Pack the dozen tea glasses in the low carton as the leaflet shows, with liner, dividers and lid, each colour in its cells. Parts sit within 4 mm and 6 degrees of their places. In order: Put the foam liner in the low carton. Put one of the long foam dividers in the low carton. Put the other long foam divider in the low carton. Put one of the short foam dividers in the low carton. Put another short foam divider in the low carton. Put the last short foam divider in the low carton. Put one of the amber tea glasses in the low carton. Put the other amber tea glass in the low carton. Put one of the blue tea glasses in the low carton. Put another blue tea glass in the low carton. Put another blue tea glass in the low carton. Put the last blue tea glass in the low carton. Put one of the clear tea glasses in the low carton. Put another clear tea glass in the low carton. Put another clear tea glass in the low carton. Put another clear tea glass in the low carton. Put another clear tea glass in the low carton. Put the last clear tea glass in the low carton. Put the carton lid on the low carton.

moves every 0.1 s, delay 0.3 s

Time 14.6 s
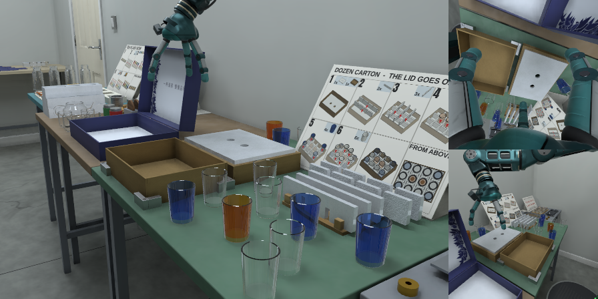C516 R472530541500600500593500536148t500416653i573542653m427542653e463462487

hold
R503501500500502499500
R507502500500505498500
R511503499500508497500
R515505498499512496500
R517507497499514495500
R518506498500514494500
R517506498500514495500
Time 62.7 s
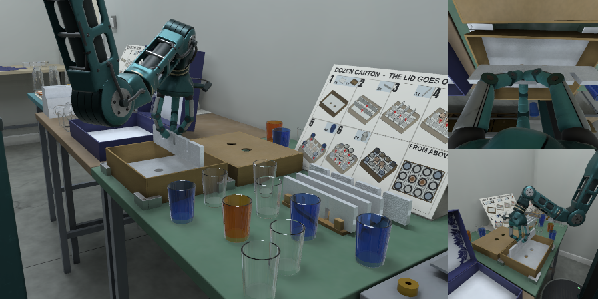C516 R468563507491599493508494400007t500491649i507504648m485509652e446531441

R500505500
R500505500
R500506500
R500506500
R500506500
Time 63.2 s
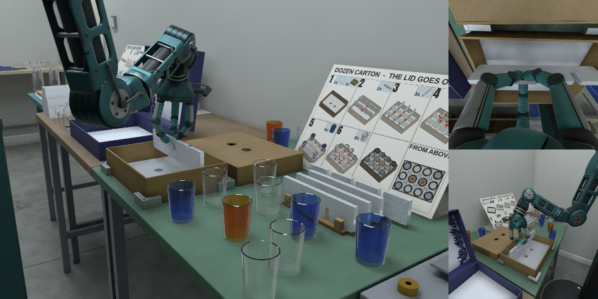C516 R468566508491599493508494400007t500491649i507504648m485509652e445532440

R500506500
R500506500
R500505500
R500505500
R500505500
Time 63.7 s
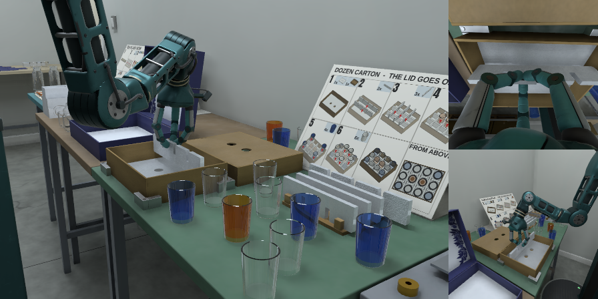C516 R468570508491599493508494400007t500491649i507504648m485509652e444532439

R500505500
R500504500
hold
hold
hold
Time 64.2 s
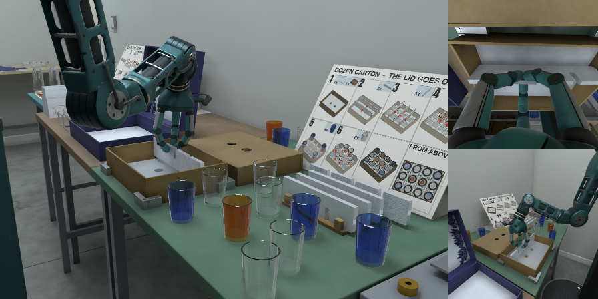C516 R468572508491599493508494400007t500491649i507504648m485509652e444532438

R500500500
R500501499
hold
R499502500
R499502500
R500502500
R500502500
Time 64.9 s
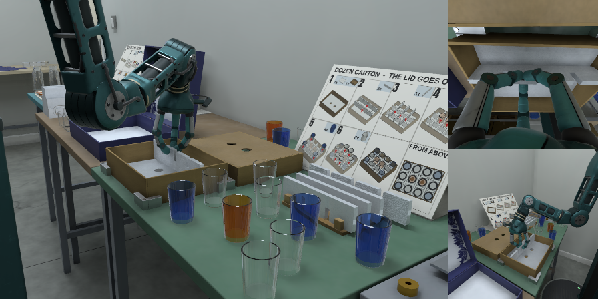C516 R468573507491599493508494400007t500491649i507504648m485509652e444532438

R500502500
hold
hold
R501501500
hold
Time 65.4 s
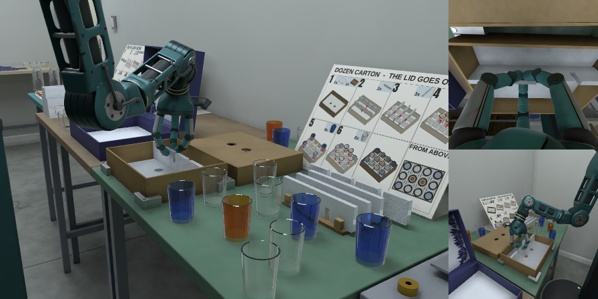C516 R468574507491599493508494400006t500491649i507504648m485509652e444532438

R500501500
hold
R500501500i493496496m516491491
R500500500t500506497i491495495m518490490
hold
hold
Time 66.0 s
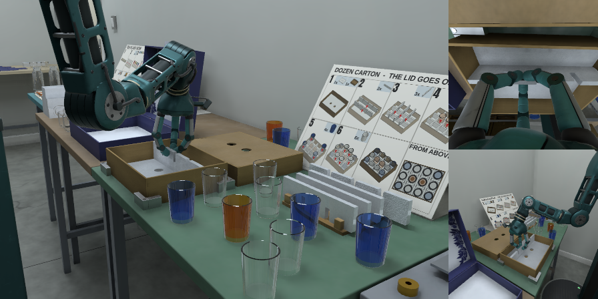C516 R468574507491599493508494400006t500491649i507504648m485509652e444532438

Rt500505497
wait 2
Rt500504498i493496496m516491491
Rt500496500i501500499m508496495
Rt500489503i510506503m499501499
Rt500486503i513507504m495503500
Rt500488503i513507504
Ri507504502
Rt500499501i502501501
Rt500501500
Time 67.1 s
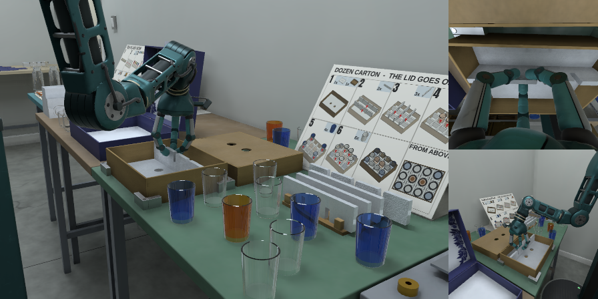C516 R468574507491599493508494400023t500480652i516509651m483510652e444532438

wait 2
R500499500
R500497500
R500494500
R500492500
R500489500
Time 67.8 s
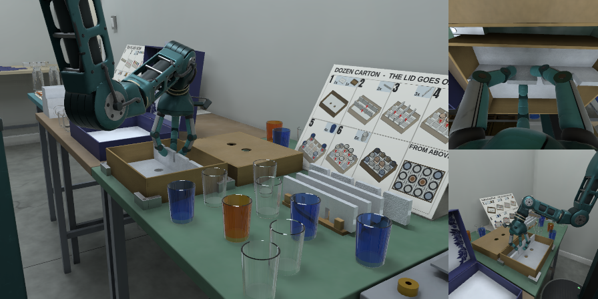C516 R468574507491599493508494400030t500477652i520512653m480512652e444532438

R500489500
R500493500
hold
hold
R502489501t500503500i497498500m502499500
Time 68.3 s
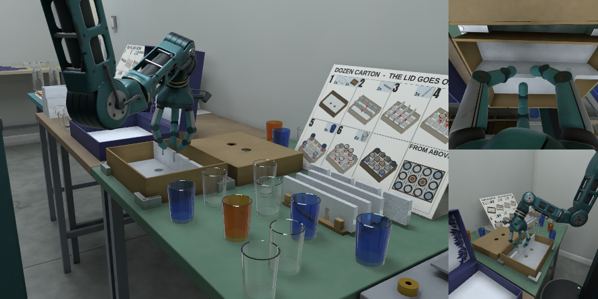C516 R468569507491599493508494400030t500477652i520512653m480512652e444532439

R506479502t500502499i496498498m503499499
R517479497t500507497i490494495m509495496
R528484491501501499500t500502500i498499500m502499500
R538491485t500504499i495497498m505497498
R543497481500500499500t500508497i490494495m510494495
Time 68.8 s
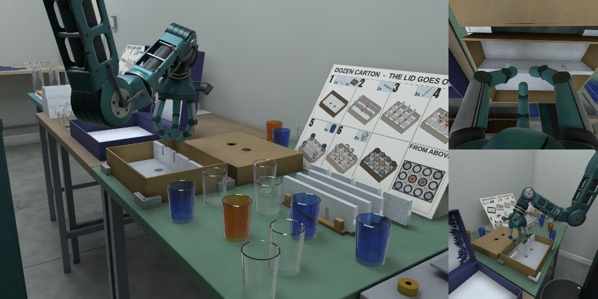C516 R472563507491599493508494400021t500481651i515509651m483510651e447531442

R546501479500500499500t500500501i500500501m500500501
R546502479501500498500t500503499i497498499m503498499
R545500479t500494503i508505504m493504504
R544499479500500498500
R544499479
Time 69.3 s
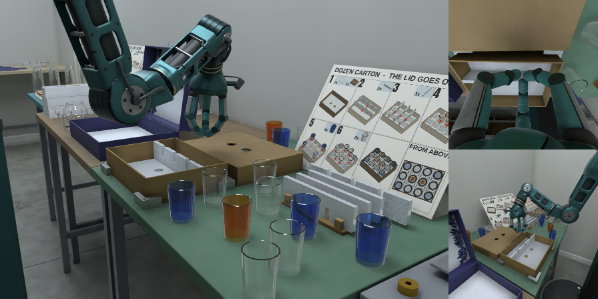C516 R494561497493600495507496400010t500485651i510506650m489506650e455530442

R545500479501501499500
R545500479501501498500
R545500479501500498500
R545500479
R546500479500500498500
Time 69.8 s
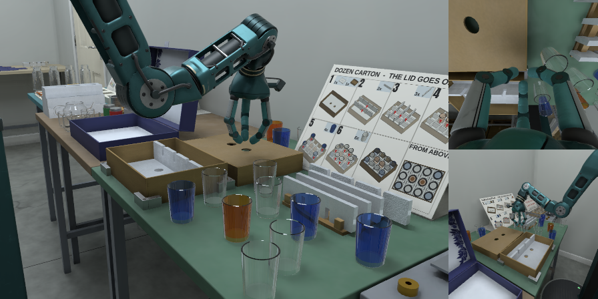C516 R519561486495600497506497400021t500481653i516509652m484509652e468526441

R545500479501501498500
R544501479501501498500
R544501478
R543500478501500498500
R543499479501500498500
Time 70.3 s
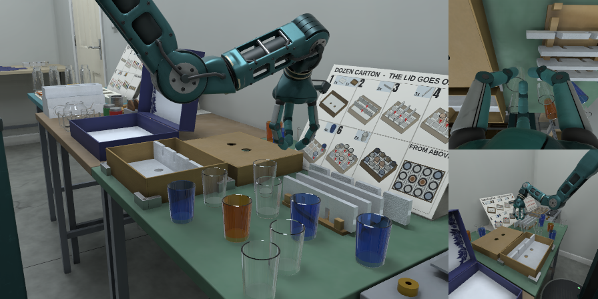C516 R543561474497600499505499400021t500481653i516509652m484509652e484518439

R540501481501500498500
R530509487
R517517493
R506519497
R501515499
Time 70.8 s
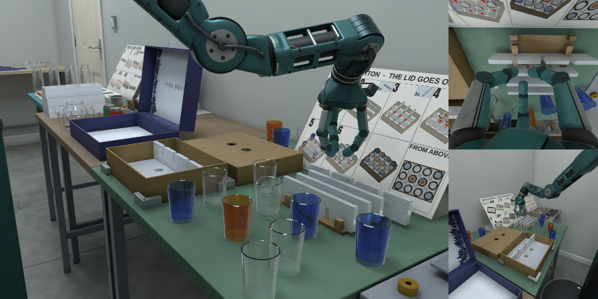C516 R565563464499600500505500400021t500481653i516509652m484509652e501504435

R499509500
hold
hold
hold
R500501501
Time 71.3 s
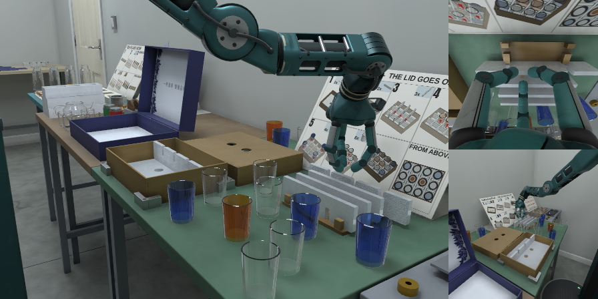C516 R566569463500600500505500400021t500481653i516509652m484509652e503501435

R501503501500501499500
R501504501
R500504501
R500504501
R500505500
R500505500
